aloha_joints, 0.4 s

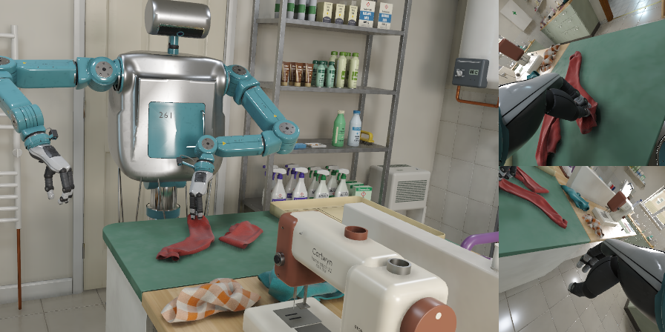R joints 27 89 -43 108 96 -36 -21, 407 -414 1002, 0 0 -100, 84 53 0, 35, tips 15 22 124, 21 72 126, 4 72 126. L joints 59 23 -98 116 17 -77 78, 348 -1 902, -3 1 -100, -91 42 3, 0, tips 13 -42 125, 22 -49 125, 2 -48 125. Torso joints 404. Base. Camera 1829 -558 1417, -88 43 -21, 43 90 7
[1.032, 0.395, -1.718, 2.029, 0.302, -1.340, 1.361, 0.00, 0.013, -0.042, 0.125, 0.022, -0.049, 0.125, 0.002, -0.048, 0.125, 0.463, 1.561, -0.754, 1.883, 1.679, -0.620, -0.372, 0.37, 0.015, 0.022, 0.124, 0.021, 0.072, 0.126, 0.004, 0.072, 0.126, 0.404, 0.000, 0.000, 0.000]

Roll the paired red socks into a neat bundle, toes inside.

[1.006, 0.386, -1.728, 1.973, 0.257, -1.293, 1.363, 0.00, 0.019, -0.075, 0.108, 0.018, -0.026, 0.113, 0.005, -0.039, 0.120, 0.463, 1.561, -0.754, 1.883, 1.679, -0.620, -0.372, 0.37, 0.015, 0.021, 0.125, 0.021, 0.072, 0.126, 0.004, 0.072, 0.125, 0.404, 0.000, 0.000, 0.000]
